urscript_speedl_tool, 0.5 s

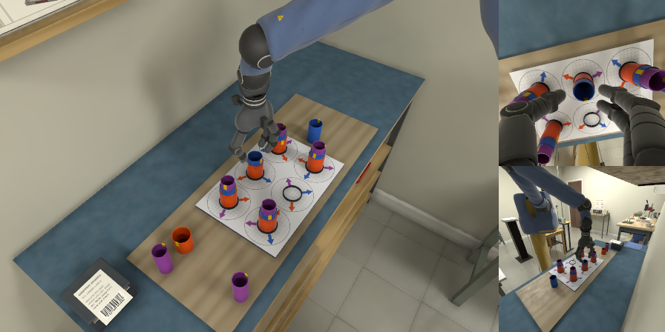R 12 761 715, 1 100 0, 79 0 61, 56, tips 0 -40 177, 15 38 178, -15 38 178. Camera 887, 0 76 65, 100 0 0

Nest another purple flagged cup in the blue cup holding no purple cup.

speedl(in_tool([-0.052, -0.190, -0.046, -0.01, 0.00, 0.21]), a=5)
rq_move(161)
set_thumb([0.000, 0.000, 0.000])
set_index([0.000, 0.000, 0.000])
set_middle([0.000, 0.000, 0.000])
